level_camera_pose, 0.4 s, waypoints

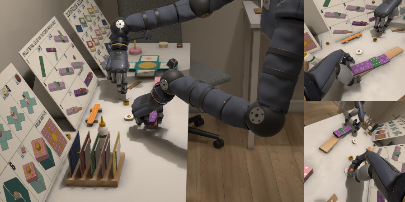R -123 701 1678, 0 100 0, -8 0 -100, 9, tips 15 36 124, 24 59 125, 7 60 124, -10 43 56, -22 42 51. L -30 714 1443, 13 90 41, 97 -5 -22, 31, tips 14 -15 124, 15 -79 125, 6 -43 74, -10 -40 66, -22 -39 60. Camera 740, -1 41 91, 100 3 0
R469675669500600500492500400009t500500500i500500500m500500500r500500500l500500500 L493679611513590541597495478031t500500500i500500500m500500500r500500500l500500500

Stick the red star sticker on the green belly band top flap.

R469676670500600500492500400000t502507498i499496499m500498499r500499500 L493678611513590541597495478025t501495500i501505500m500500499r499500500l501500500
